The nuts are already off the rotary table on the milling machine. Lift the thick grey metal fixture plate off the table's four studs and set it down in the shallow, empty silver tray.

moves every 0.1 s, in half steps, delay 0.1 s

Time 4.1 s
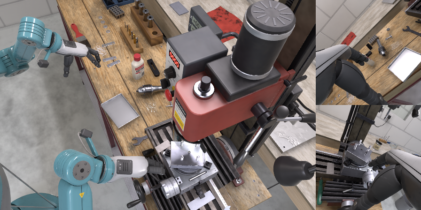C556 R493684320516595527599485493096t515488623i521606624m504606625e454685249 L438687412501600502410501457096t515512623i521394624m504394625e371691423

R513494506520530496500
R515492507520530496500
R514492509519532493500e500502521
R514494510519532493500
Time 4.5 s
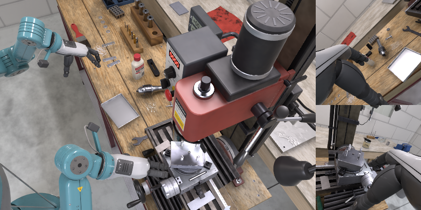C556 R497682321526589536594485469096t515488623i521606624m504606625e454687253 L438687412501600502410501457096t515512623i521394624m504394625e371691423

R514494510519530493500
R515496511520530496500
R515496511520532496500
R516498509518532495500
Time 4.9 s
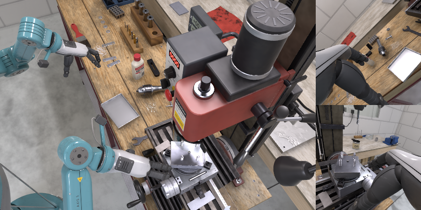C556 R500681323539583541584487447096t515488623i521606624m504606625e453688259 L438687412501600502410501457096t515512623i521394624m504394625e371691423

R516498509519530493500
R517498512521530494500e511474512
R519500514520532496500e525446495
R520500510518532495500e525436495
